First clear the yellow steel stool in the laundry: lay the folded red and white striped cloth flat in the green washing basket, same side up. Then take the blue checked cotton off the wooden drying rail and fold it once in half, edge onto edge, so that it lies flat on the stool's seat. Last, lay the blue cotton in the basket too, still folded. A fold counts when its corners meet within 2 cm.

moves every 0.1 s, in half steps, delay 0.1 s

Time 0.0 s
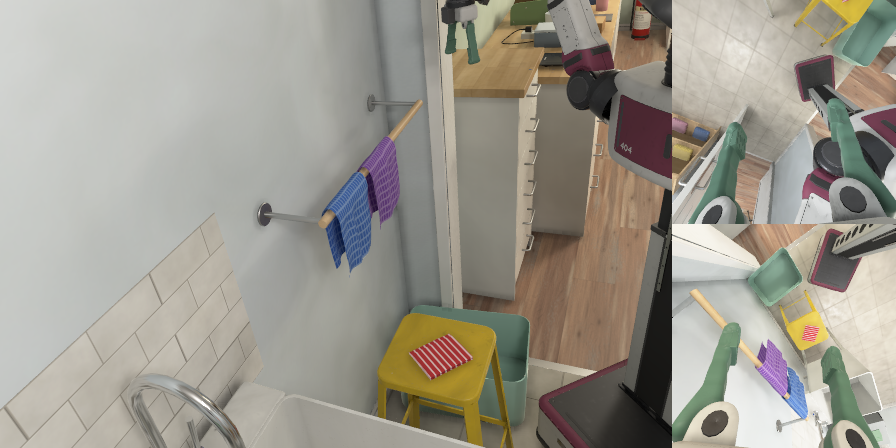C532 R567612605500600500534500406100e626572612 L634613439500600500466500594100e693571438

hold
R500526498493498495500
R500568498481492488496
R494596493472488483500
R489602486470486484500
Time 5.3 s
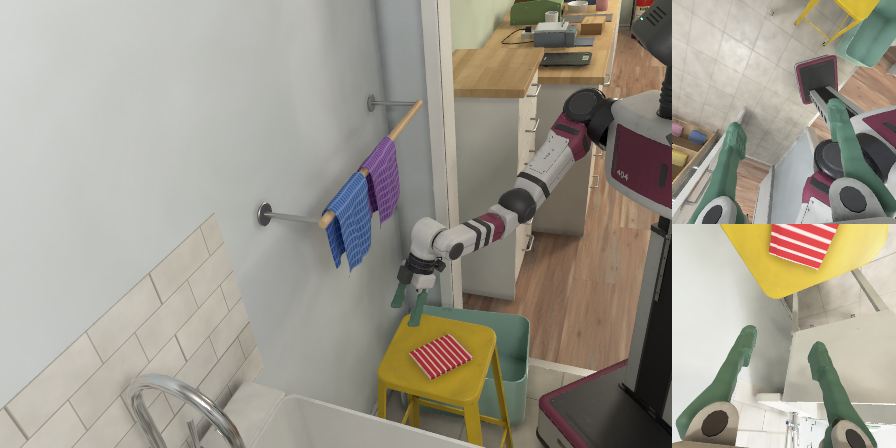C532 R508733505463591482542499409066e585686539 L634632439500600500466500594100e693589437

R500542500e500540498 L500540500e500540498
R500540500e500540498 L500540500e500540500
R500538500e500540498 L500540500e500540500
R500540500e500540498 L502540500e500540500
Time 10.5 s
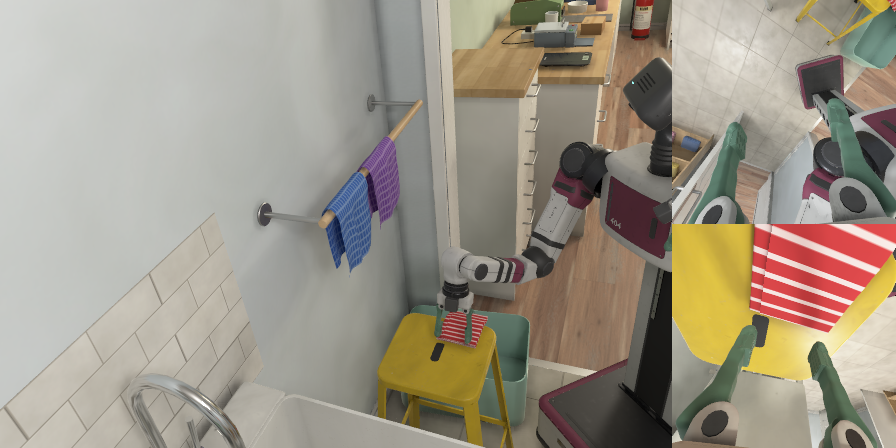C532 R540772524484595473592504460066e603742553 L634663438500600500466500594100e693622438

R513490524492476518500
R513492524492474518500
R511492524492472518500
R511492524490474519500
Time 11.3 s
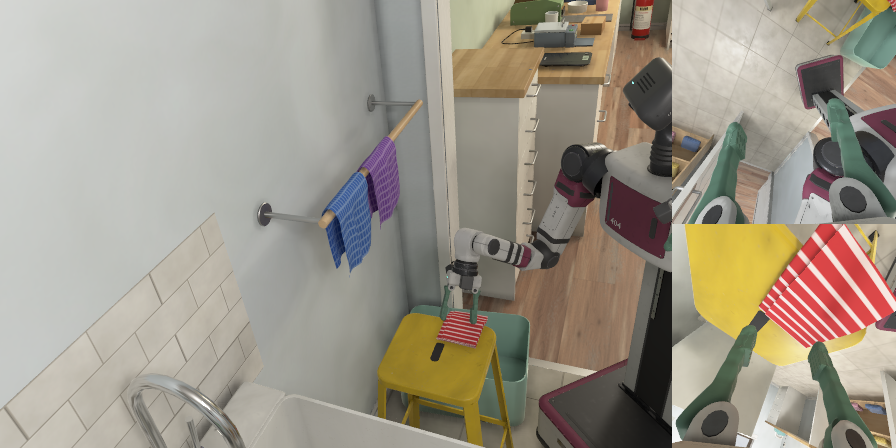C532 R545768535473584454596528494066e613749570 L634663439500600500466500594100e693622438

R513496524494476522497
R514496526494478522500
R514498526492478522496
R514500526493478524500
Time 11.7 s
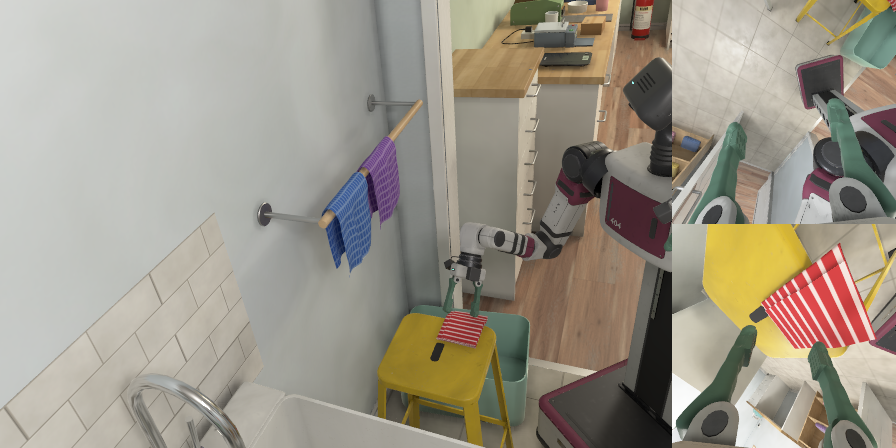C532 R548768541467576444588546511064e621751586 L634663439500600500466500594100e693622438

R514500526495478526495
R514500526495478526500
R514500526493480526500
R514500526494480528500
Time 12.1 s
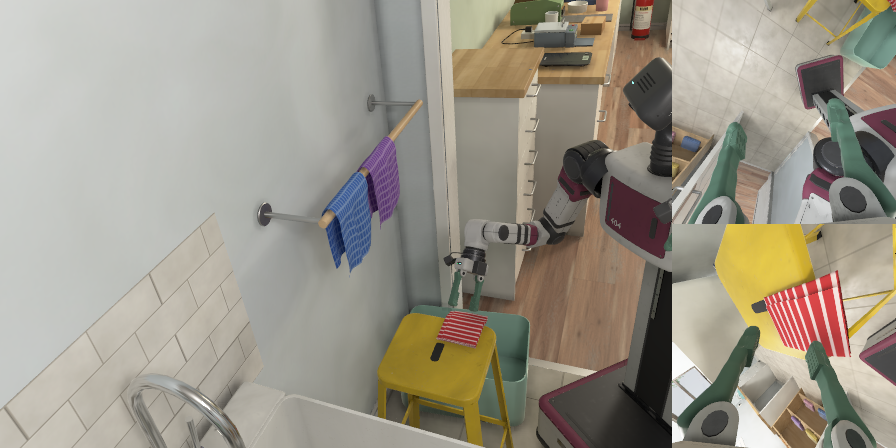C532 R551768546464568436576561522059e627749597 L634663439500600500466500594100e693622438

R514502526496480528496
R513506524495480526500
R513512524496482528500
R514518526496484529500
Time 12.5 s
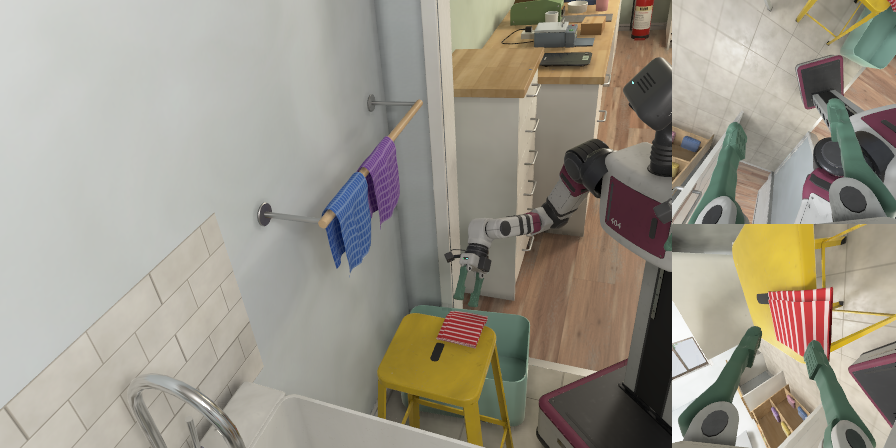C532 R554769552461556427555578530055e635743612 L634663439500600500466500594100e693622438

R514526526496484529500
R513534524496484529500
R513540524496486529500
R514544526498486531500
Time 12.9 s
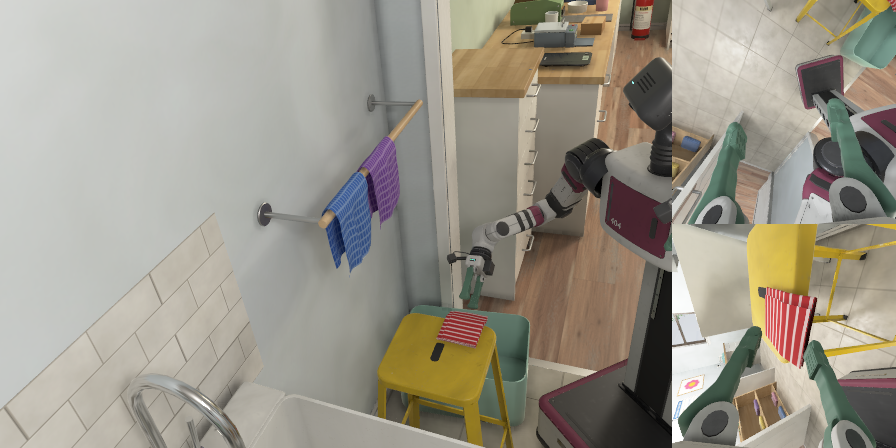C532 R557775557459546421535588533055e639740617 L634663439500600500466500594100e693622438

R511542524498486529500
R507524515498492519500
R501506504
hold
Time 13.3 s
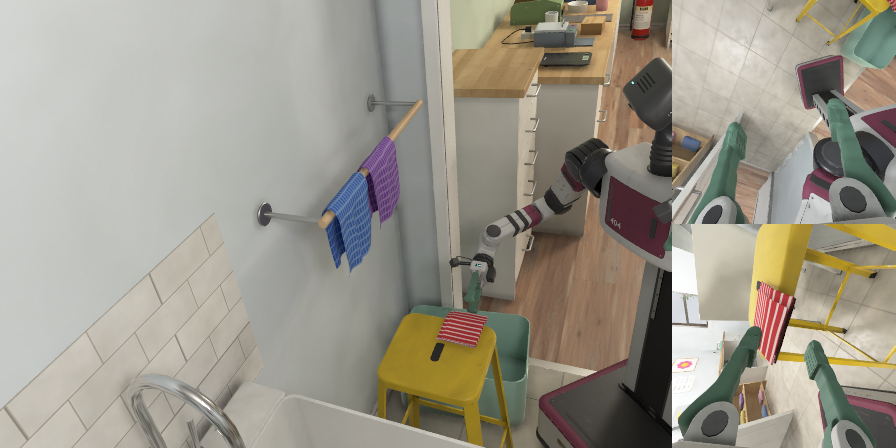C532 R559782561457537418517593533055e639738619 L634663439500600500466500594100e693622438

hold
R495502485
R486502472498502500497
R483502467497504503500
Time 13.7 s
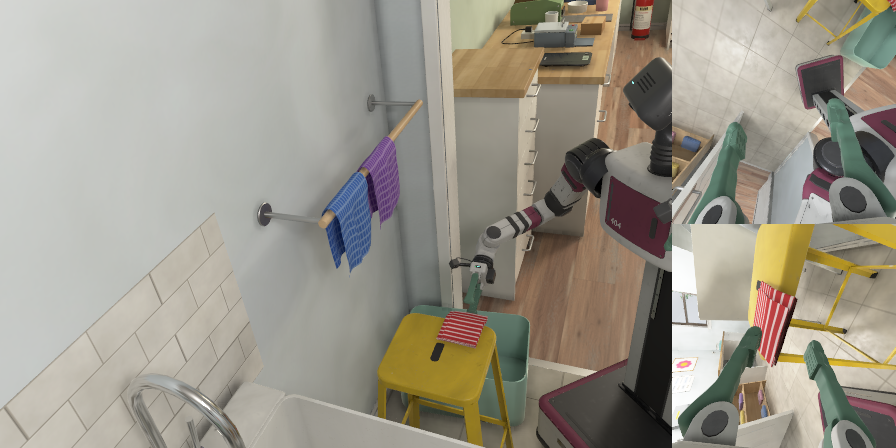C532 R558782559457537418517593533055e639739618 L634663439500600500466500594100e693622438

R483504467
R483504467498502500500
R486502470496502501500
R490502482
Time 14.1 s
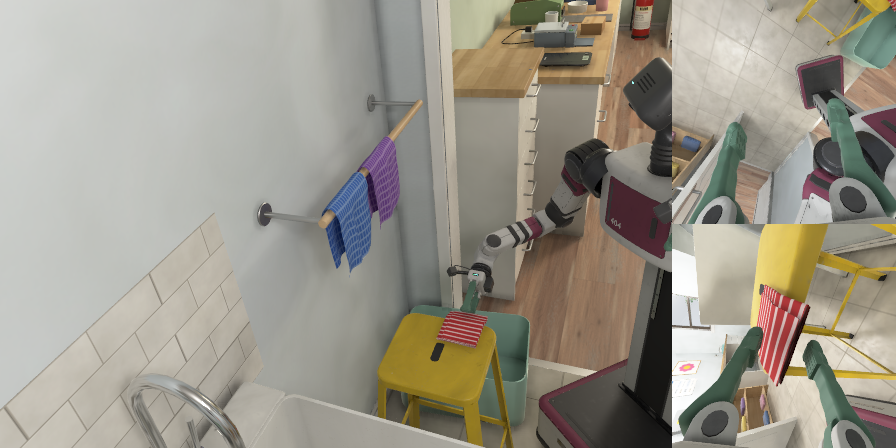C532 R554783551455534418517594530052e637744610 L634663439500600500466500594100e693622438

hold
hold
R502500502500500500460
R500500502500500500460
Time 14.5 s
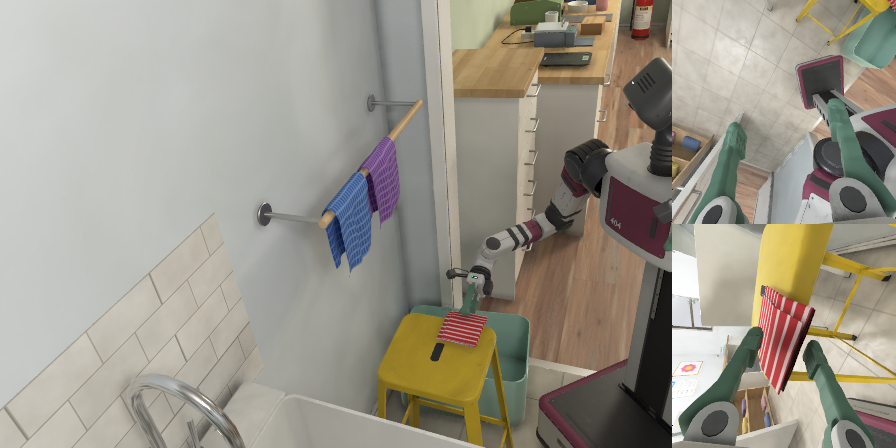C532 R553783550454533417516594529052e636745608 L634663439500600500466500594100e693622438

R500500500500500500460
R500500500500500500460
R500500500500500500460
R500500500500500500464
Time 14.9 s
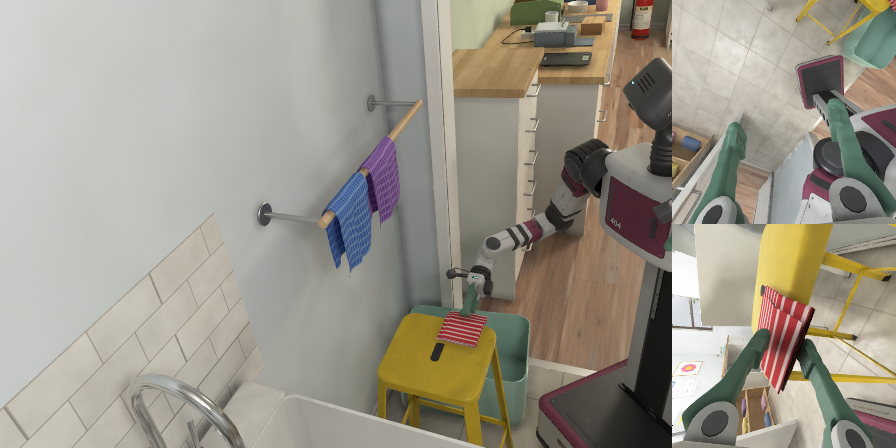C532 R553783550454533417516594529031e636745608 L634663439500600500466500594100e693622438

hold
hold
hold
hold
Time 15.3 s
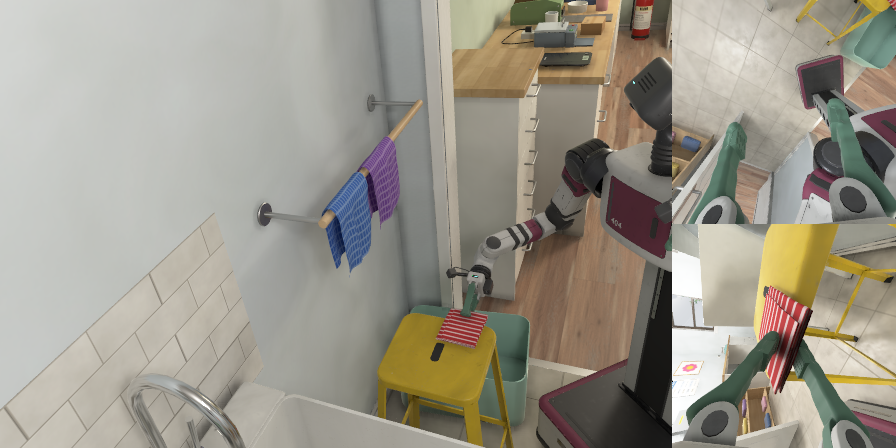C532 R553782549454532417515595528013e636745608 L634663439500600500466500594100e693621438

R503508503
R500488502
R497462497503500497500
R494438493503500497500
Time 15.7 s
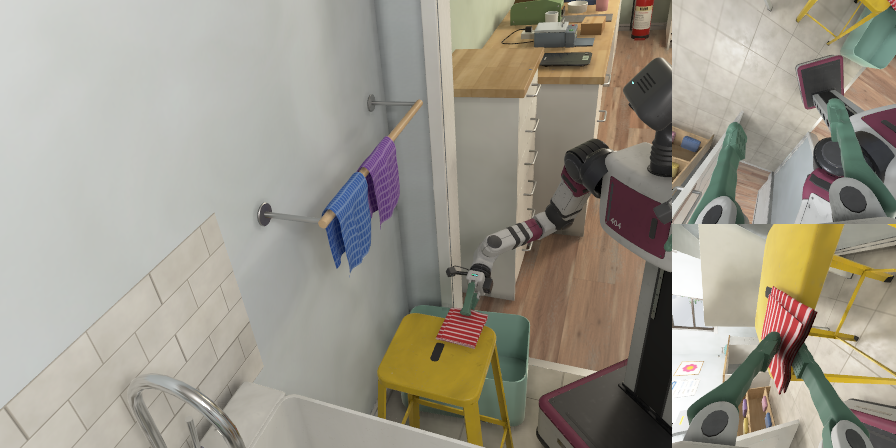C532 R553780549454533417516594529011e637745608 L634663439500600500466500594100e693622438

R496430493505500497500
R496424493511500496500
R497416497517500492500
R498412500518502488500
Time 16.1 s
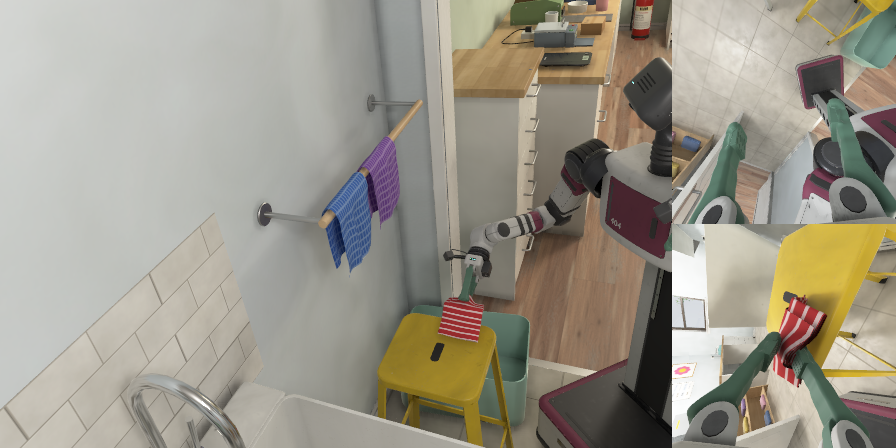C532 R552763548456541420520591536011e636743612 L634663439500600500466500594100e693622438

R498416500518502488500
R498448500511500494500
R500484500
hold
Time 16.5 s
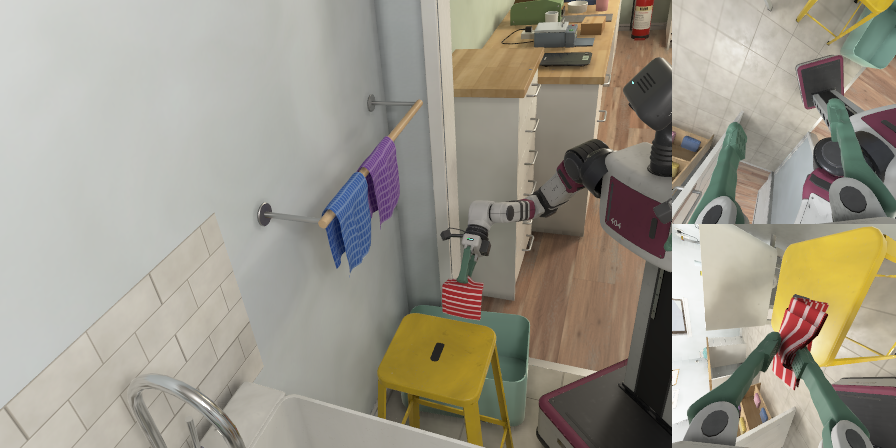C532 R552749548458552426525585546011e628738618 L634663439500600500466500594100e693622438

hold
R515528534513500495500
R533556571529498490500
R542562583532496487500
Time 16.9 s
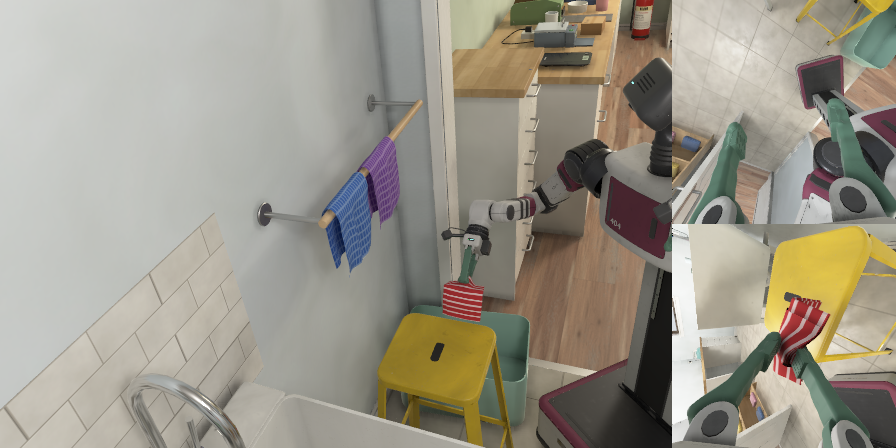C532 R554753553460558430527581552011e629736620 L634663438500600500466500594100e693622438

R547558584532496487500
R548554584534496487500
R551550585534494485500
R555546586531494483500
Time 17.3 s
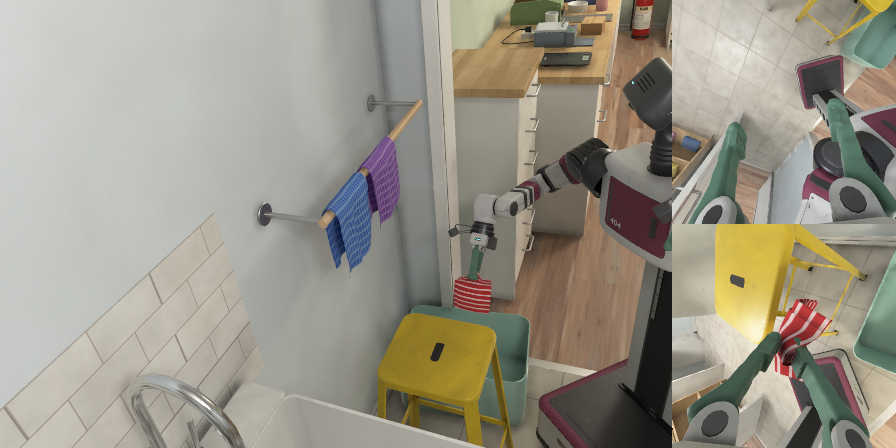C532 R564766572468578446532563571011e636725631 L634663439500600500466500594100e693622438

R557542586531492483500
R560536588531490483500
R560532588531490483500
R560530588529490482500
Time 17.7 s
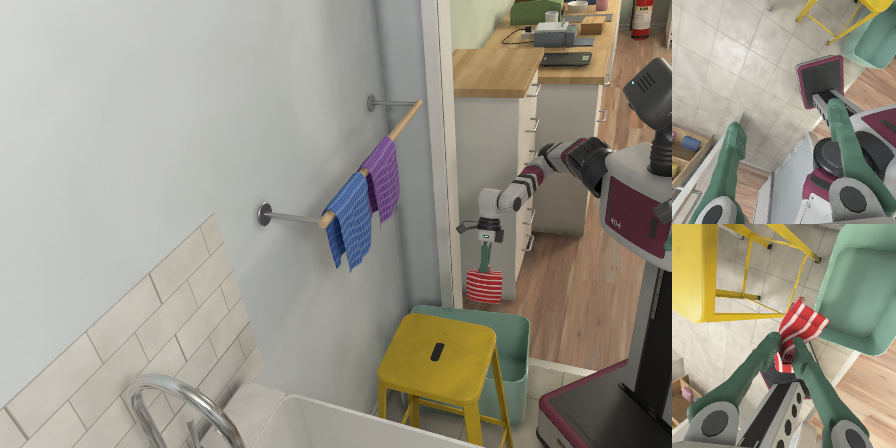C532 R577775592482592464533540585011e640711640 L634663439500600500466500594100e693622438

R560526588529490482500
R560526589527490482500
R558530588521490483500
R547544576512496489500
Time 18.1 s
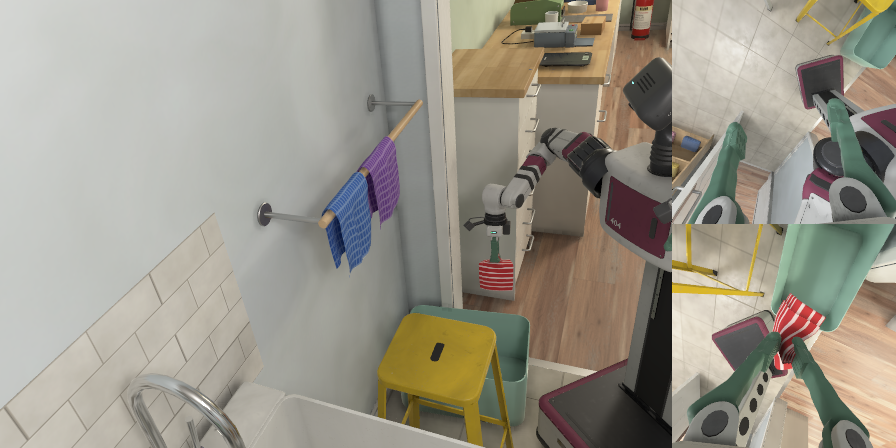C532 R590782612496599483530517594011e643700644 L634663439500600500466500594100e693622438

R532560555501502496500
R506572507487510505500
R480574461476514513500
R467564431473514516500
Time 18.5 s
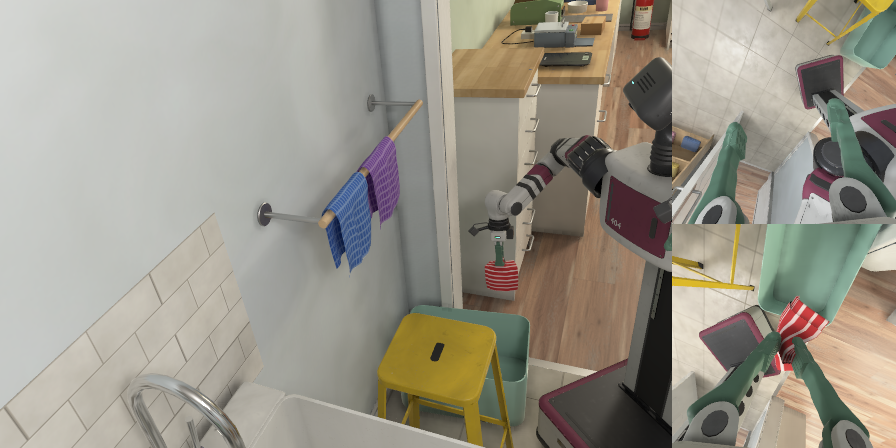C532 R593798617494597476534524591011e651715637 L634663439500600500466500594100e693622438

R462554416473512516500
R460544408474512514500
R462534410476510511500
R476518446485504507500
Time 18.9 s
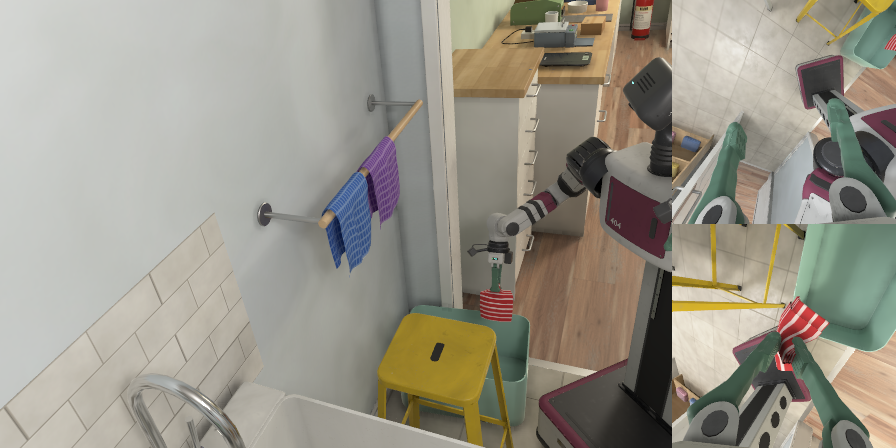C532 R586808600483590460538543582011e652729627 L634663439500600500466500594100e693622438

R492504483
R500498500498500500500
hold
hold
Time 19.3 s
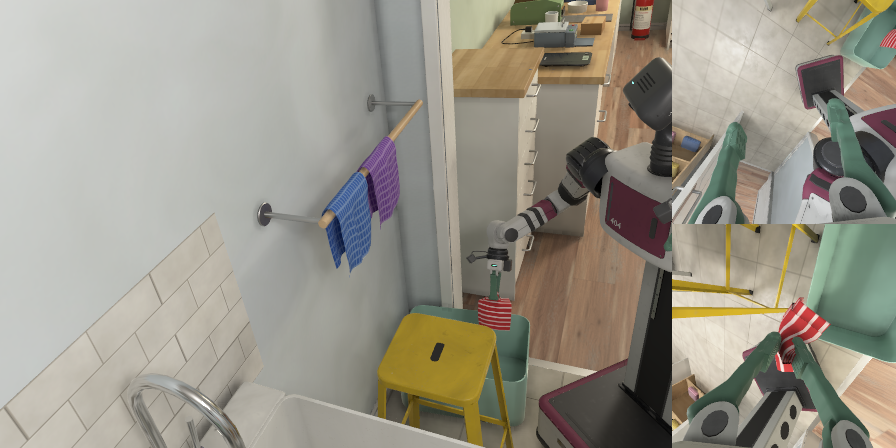C532 R584809596481588456538548579011e651734623 L634663439500600500466500594100e693622438

R502500500
R502504500 L500504500
R500510500e500510500 L500510500e500510500
R498516500e500518502 L500516500e500518502
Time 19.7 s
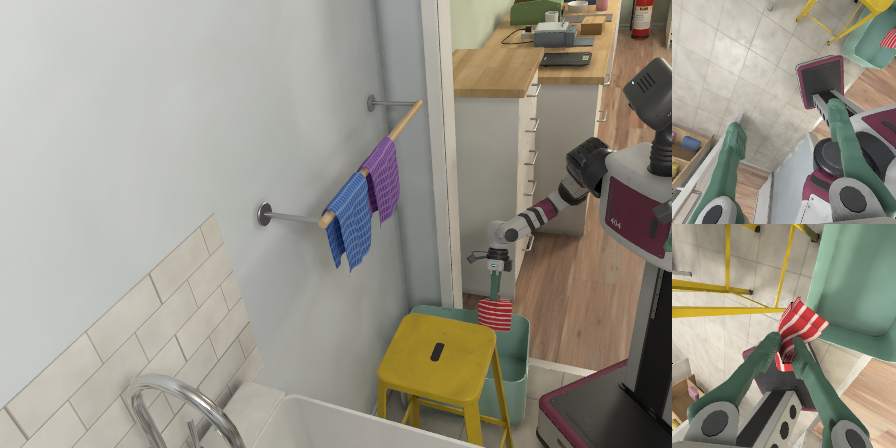C532 R584810596481588456538548579011e651734623 L634664439500600500466500594100e693622438

R500520500e500522502 L500520500e500524502
R500526500e500528502 L500526500e500528500
R500534500e500534500 L500534500e500534500
R500540500e500540498 L500540500e500540500
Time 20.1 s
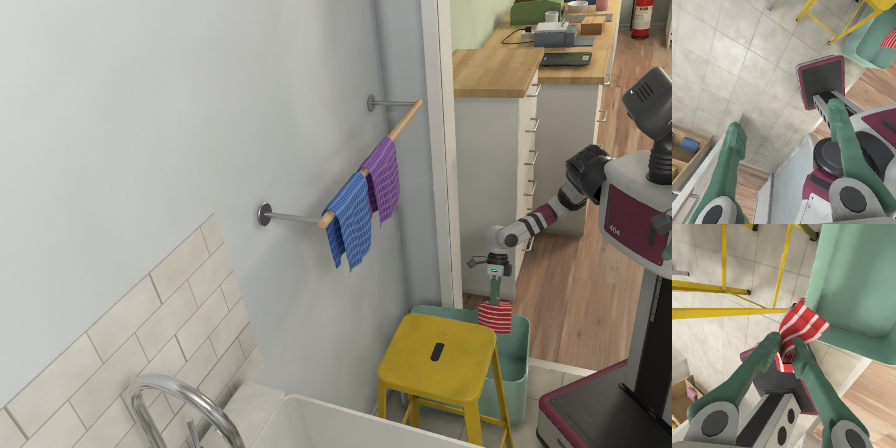C532 R584815596481588456538548579011e651739623 L634669439500600500466500594100e693627438

R500544500e500542498 L500544500e502542498
R500548500e499546494 L500550500e501544494
R500546500e499544496 L500546500e501542496
R500542500e500542498 L502542500e502542498
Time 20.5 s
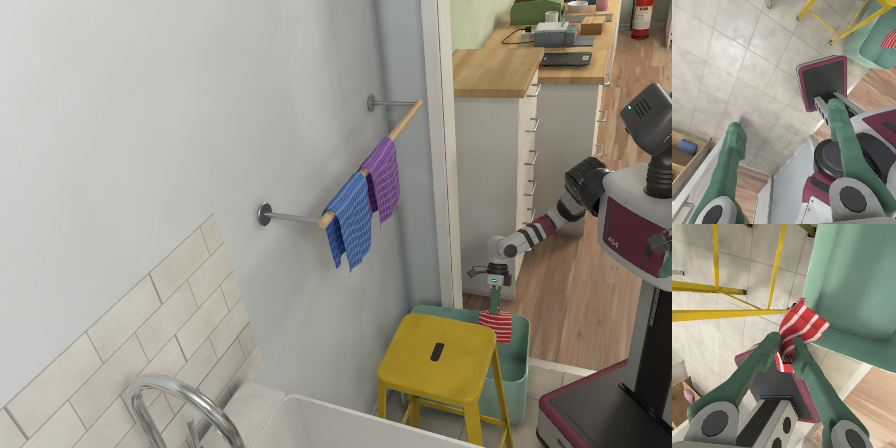C532 R584827596481588456538548579011e651751622 L634681439500600500466500594100e693638437

R500538500e500540500 L500540500e500540500
R500538500e500540500 L500538500e500540500
R500538500e500540500 L500538500e500540500
R500540500e500540500 L500540500e500540500
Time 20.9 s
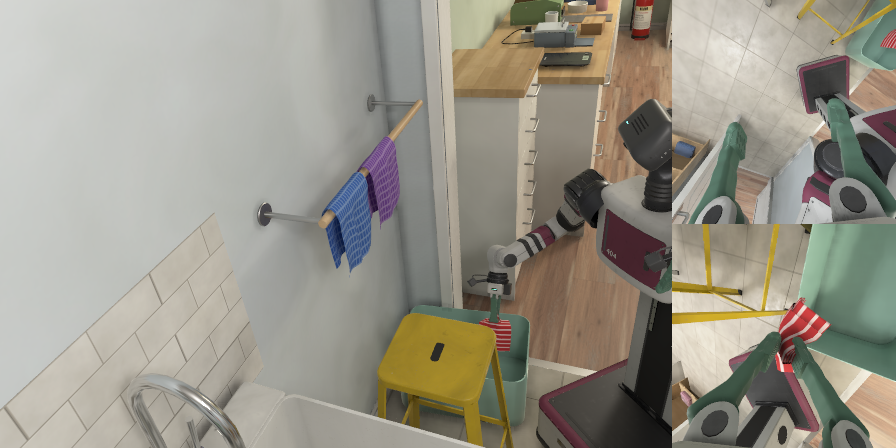C532 R584835596481588456538548579011e651758622 L634689439500600500466500594100e693645437

R500538500e500538502 L500538500e500540502
R500538500e500540502 L500540500e500540500
R500542500e500540500 L500542500e500540500
R500540500e500540500 L500540500e500540500
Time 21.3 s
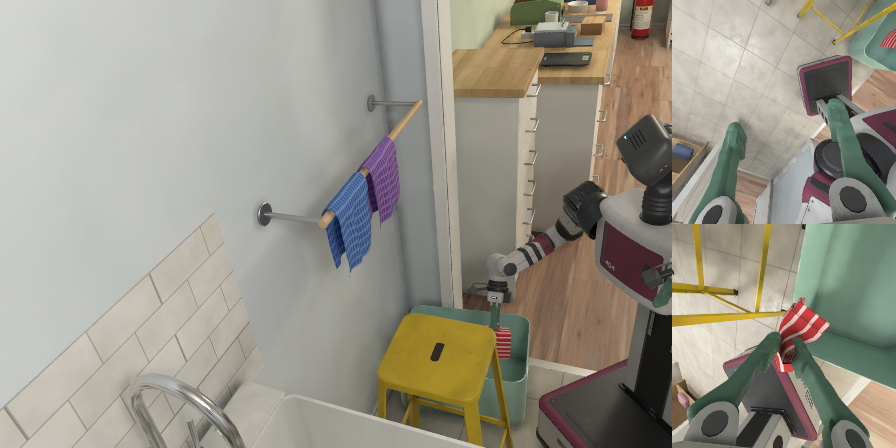C532 R584844596481588456538548579011e651767622 L634698439500600500466500594100e693654437

R500538500e500538502 L500538500e500540500
R500540502e500540500 L500540500e500540500
R500540500e500540500 L500540500e500540500
R500538500e500540500 L500538500e500540500
